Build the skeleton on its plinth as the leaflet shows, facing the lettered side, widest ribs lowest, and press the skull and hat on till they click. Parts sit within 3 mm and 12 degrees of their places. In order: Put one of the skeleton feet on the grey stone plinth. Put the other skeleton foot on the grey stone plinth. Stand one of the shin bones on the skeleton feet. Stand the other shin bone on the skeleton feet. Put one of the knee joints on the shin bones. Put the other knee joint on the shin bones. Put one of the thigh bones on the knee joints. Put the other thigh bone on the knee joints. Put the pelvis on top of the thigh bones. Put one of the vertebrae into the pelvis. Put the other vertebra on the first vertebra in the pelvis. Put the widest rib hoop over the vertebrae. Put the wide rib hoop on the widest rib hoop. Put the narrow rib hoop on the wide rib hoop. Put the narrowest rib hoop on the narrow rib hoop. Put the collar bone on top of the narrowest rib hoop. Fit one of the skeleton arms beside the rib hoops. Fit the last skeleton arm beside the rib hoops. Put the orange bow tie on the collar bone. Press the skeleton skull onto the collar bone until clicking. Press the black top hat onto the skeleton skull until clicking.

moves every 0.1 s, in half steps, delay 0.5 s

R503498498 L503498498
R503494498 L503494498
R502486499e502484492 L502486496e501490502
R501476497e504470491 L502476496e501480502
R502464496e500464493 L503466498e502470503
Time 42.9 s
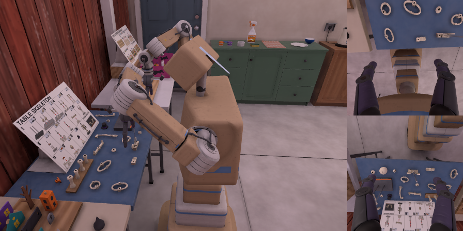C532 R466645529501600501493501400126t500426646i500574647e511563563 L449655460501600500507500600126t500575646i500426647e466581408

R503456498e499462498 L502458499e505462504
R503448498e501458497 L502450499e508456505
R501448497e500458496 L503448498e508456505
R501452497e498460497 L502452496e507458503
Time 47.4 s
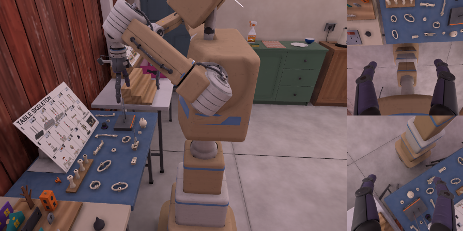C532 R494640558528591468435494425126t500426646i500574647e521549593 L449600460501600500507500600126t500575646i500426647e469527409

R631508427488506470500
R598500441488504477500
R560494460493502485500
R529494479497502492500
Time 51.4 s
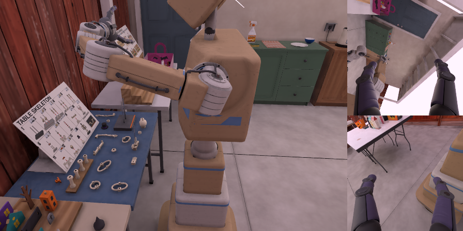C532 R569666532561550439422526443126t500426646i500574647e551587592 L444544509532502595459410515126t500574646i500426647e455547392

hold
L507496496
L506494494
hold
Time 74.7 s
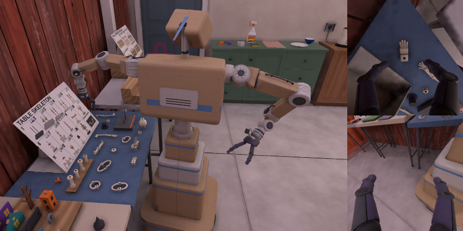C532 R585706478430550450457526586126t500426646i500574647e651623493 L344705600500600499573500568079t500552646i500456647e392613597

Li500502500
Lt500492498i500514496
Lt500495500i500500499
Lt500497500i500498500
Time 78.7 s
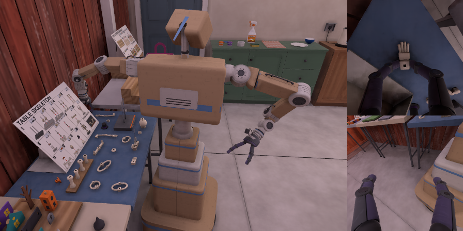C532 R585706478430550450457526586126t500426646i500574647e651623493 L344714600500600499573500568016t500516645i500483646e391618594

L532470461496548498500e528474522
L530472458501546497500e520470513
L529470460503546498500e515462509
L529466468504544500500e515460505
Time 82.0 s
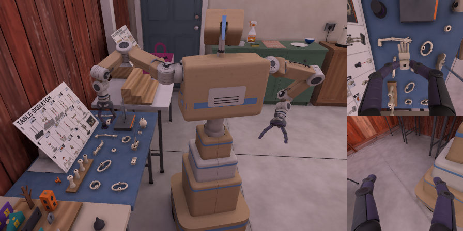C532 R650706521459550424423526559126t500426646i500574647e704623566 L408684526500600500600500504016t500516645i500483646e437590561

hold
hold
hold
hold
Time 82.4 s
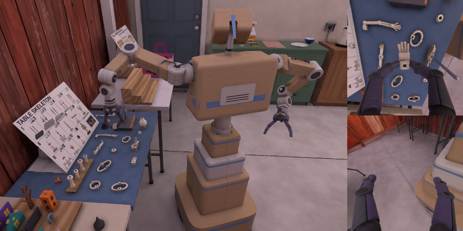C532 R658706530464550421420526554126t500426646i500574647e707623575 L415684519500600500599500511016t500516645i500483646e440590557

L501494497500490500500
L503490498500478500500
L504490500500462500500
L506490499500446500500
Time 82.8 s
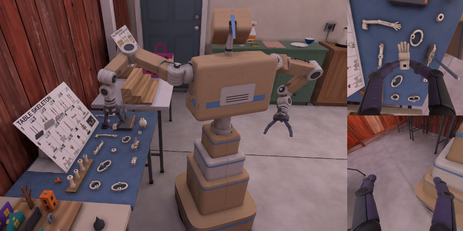C532 R658706530464550421420526554126t500426646i500574647e707623575 L415684519500600500599500511016t500516645i500483646e441590557

L508492497500436500500
L511492498499426498500
L512494500499424498500
L512494500497424499500
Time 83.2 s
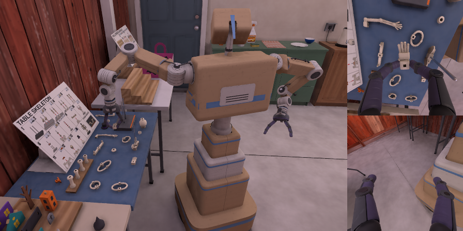C532 R657706529464550421420526554126t500426646i500574647e707623575 L415683519501600500597499522016t500516645i500483646e441589557

L512496500497422499500e507480500
L510498501498422497500
L509498499500424496500
L507500500501424497500
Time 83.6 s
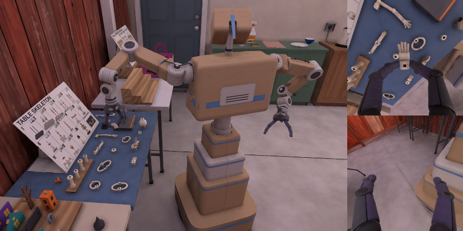C532 R657706529464550421420526554126t500426646i500574647e707623575 L417682519501600500579499561016t500516645i500483646e442587557

L506502501501424497500
L501504502501424497500
L497504502501422497500
L494504501501424497500
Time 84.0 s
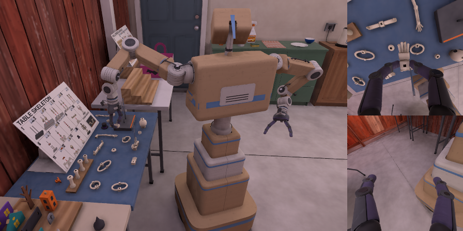C532 R658706529464550421420526554126t500426646i500574647e707623575 L419682520503600499532500595016t500516645i500483646e443583556

L494506501499424498500e496488479
L494506501500424500500
L492506503500424500500
L492506503500426500500
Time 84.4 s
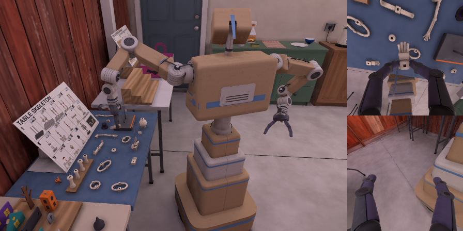C532 R657706529464550421420526554126t500426646i500574647e707623575 L419683520505600502475499597016t500516645i500483646e442581553

L492506503500424500500
L491506501498422501500
L491508501498424501500
L489508502498422501500
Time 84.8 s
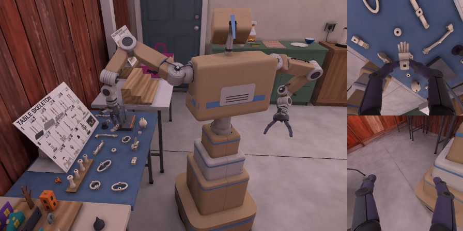C532 R657706529464550421420526554126t500426646i500574647e707623575 L417684521504600505425500566016t500516645i500483646e441578549

L489508502498424501500
L489508502497424499500e499494487
L488508500497424499500
L491508501497424499500
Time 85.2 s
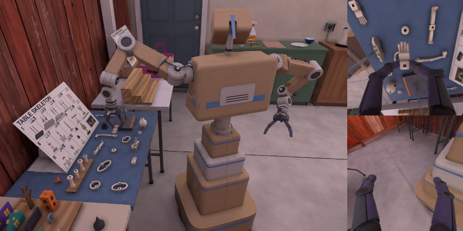C532 R657706529464550421420526554126t500426646i500574647e707623575 L415686521501600506401500515016t500516645i500483646e441577547

L489510502496422498500
L488510500498422497500
L488510500499424498500
L490512499499424498500
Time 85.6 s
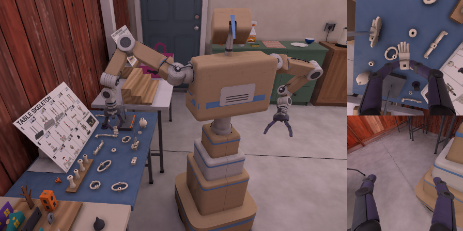C532 R657706529464550421420526554126t500426646i500574647e707623575 L412689521498600504410500457016t500516645i500483646e440576544

L490512499501426497500
L488514500501424497500
L487514499499424498500
L486518497500426500500
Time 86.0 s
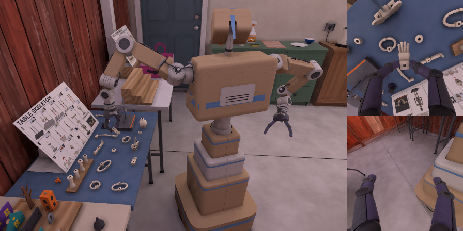C532 R657706529464550421420526554126t500426646i500574647e707623575 L410691521499600500448500415016t500516645i500483646e439577542

L483526496500438500500
L479532497501454502500
L481538496501474502500
L485536495
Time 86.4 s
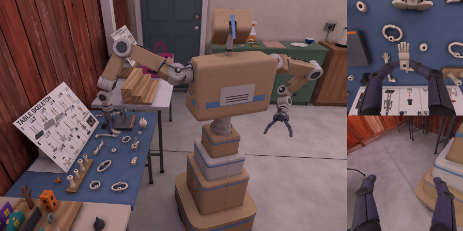C532 R657706529464550421420526554126t500426646i500574647e707623575 L408695521501600500504500400016t500516645i500483646e437578536

L491530496
L498520497
L501512497t500485494i500525488
L502506499
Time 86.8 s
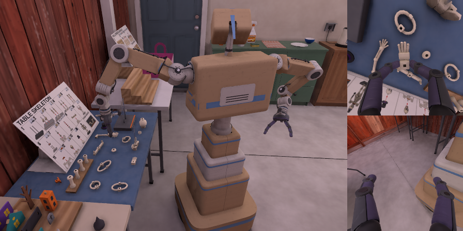C532 R657706529464550421420526554126t500426646i500574647e707623575 L404701521501600500549500413016t500516645i500483646e434583531

hold
hold
hold
hold
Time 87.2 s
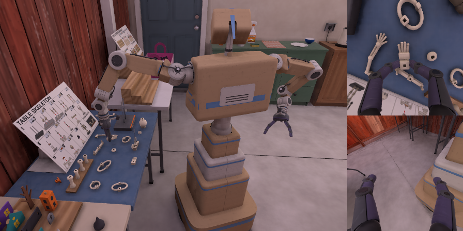C532 R657706529464550421420526554126t500426646i500574647e707623575 L402708520501600500551500414016t500516645i500483646e432590528

hold
L501498497
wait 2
L503496498
hold
L502498499
L501510497501498497500
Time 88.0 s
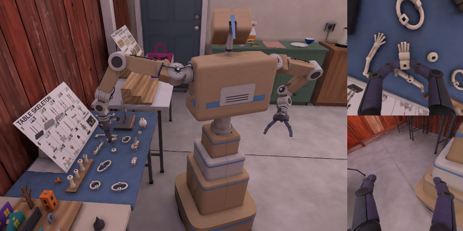C532 R657706529464550421420526554126t500426646i500574647e707623575 L402709520501600500551500414016t500516646i500483646e432591528

L501520497
L501520497
L501516497
L502512499
L502506499
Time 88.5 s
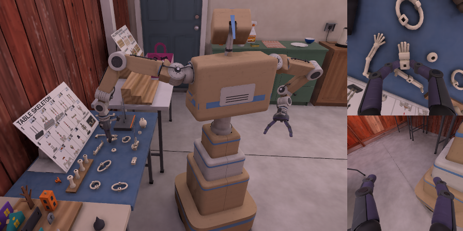C532 R657706529464550421420526554126t500426646i500574647e707623575 L402709520501600500551500414016t500516646i500483646e432591528

L502502499
hold
hold
hold
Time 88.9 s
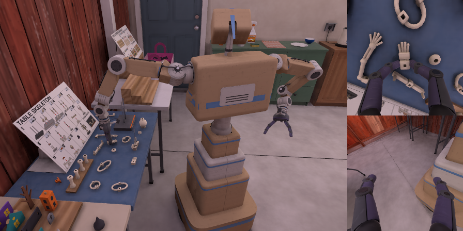C532 R657706529464550421420526554126t500426646i500574647e707623575 L402714520502600501552499415016t500516646i500483646e431595526

Lt500492497i500513495
Lt500499500i500501500
Lt500502500i500498500
Lt500504500i500496500
Lt500510500i500491500
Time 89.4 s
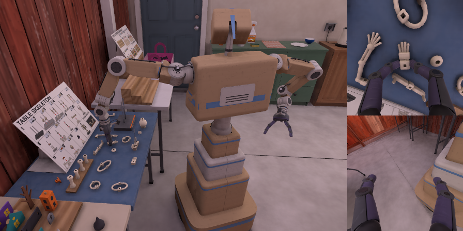C532 R657706529464550421420526554126t500426646i500574647e707623575 L402715520502600501552499415016t500516646i500483646e430597526

Lt500510500i500491500
Lt500506500i500494500
hold
L499492498498500501500
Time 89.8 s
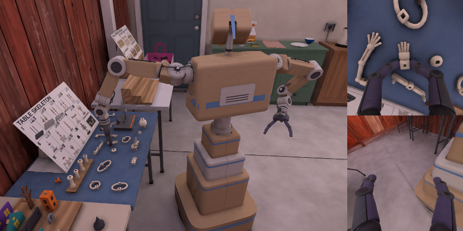C532 R657706529464550421420526554126t500426646i500574647e707623575 L402715520502600501552499415020t500518646i500481646e430597526

L498484497498500504500
L496476498494498513500e506472513
L496470500489498521500
L501468506484500527500
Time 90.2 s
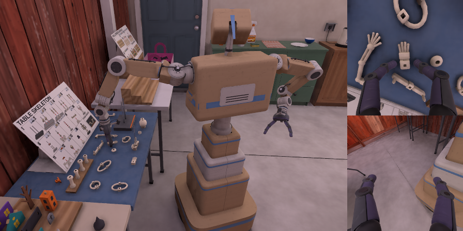C532 R657706529464550421420526554126t500426646i500574647e707623575 L402715520502600501552499415038t500528646i500473646e430597526

L512472511480500532500
L516476511481500533500
L515476502481498533500
L511484498485498528500
